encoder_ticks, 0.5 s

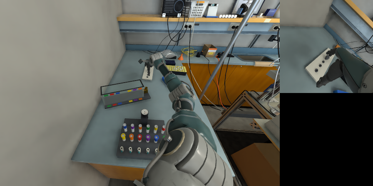R joints 32 64 0 56 40 -53 13, 539 -741 106, 17 -16 -97, 72 -65 24, 96, tips 15 -12 123, 23 106 124, 6 106 125, -10 40 66, -22 39 60. Torso joints 715. Base. Head -52 43. Camera 104 -73 562, 45 -58 -68, -79 -62 0
2407,2771,2050,2682,2506,1450,2201,96,15,-12,123,23,106,124,6,106,125,-10,40,66,-22,39,60,715,0,0,2048,1456,2532

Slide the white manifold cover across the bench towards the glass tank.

2409,2759,2054,2663,2514,1457,2181,96,15,-12,123,23,106,124,6,106,125,-10,40,66,-21,39,60,716,0,0,2048,1456,2532
